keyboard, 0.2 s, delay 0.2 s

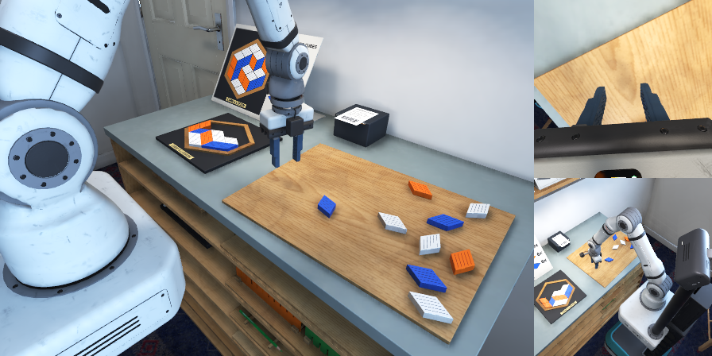R 37 391 686, 0 100 1, 89 0 45, 45. Base. Camera 466, -1 54 84, 100 2 0

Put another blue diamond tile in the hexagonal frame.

> d24 f2 s32 q1
